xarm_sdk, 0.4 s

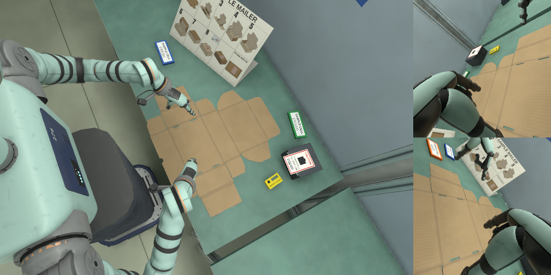R 333 -111 161, 5 4 -100, 78 62 7, 61, tips 13 -11 103, 13 89 104, 5 37 63. L 408 110 159, 10 -10 -99, -74 66 -14, 60, tips 13 11 103, 13 -88 104, 5 -36 62. Base. Camera 231 -233 971, 25 24 -94, 89 -44 12
right.set_servo_cartesian([333.4, -111.5, 160.7, 176.2, -0.1, 128.3])
right.set_gripper_position(641)
right.move_thumb(12.7, -10.6, 103.2)
right.move_index(13.2, 88.9, 103.9)
right.move_middle(5.3, 36.7, 62.5)
left.set_servo_cartesian([407.7, 110.0, 158.7, -172.1, -0.5, -131.9])
left.set_gripper_position(631)
left.move_thumb(12.8, 10.5, 103.2)
left.move_index(13.0, -87.7, 104.3)
left.move_middle(5.1, -36.1, 62.3)
base.move(0.0, 0.0, 0.0)

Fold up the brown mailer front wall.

right.set_servo_cartesian([325.3, -103.4, 149.4, 175.4, 0.0, 125.4])
right.set_gripper_position(565)
right.move_thumb(12.7, -4.6, 104.2)
right.move_index(12.7, 82.4, 104.4)
right.move_middle(5.2, 36.7, 63.0)
left.set_servo_cartesian([413.6, 101.2, 149.8, -172.4, 1.4, -137.1])
left.set_gripper_position(564)
left.move_thumb(12.8, 4.5, 104.7)
left.move_index(13.0, -82.7, 105.8)
left.move_middle(5.1, -36.1, 62.2)
